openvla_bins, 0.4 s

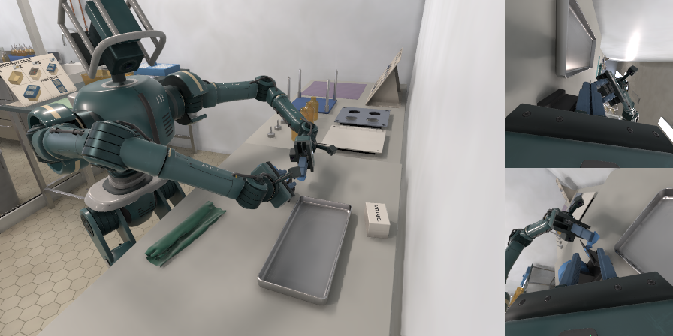R 97 32 904, 48 -10 87, 58 78 -23, 32. L 144 21 953, -21 66 -72, -24 -75 -62, 2. Base. Camera 1440, -5 -88 -48

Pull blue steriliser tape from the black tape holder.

128 128 128 128 128 128 73 126 124 127 109 147 100 9 128 128 128
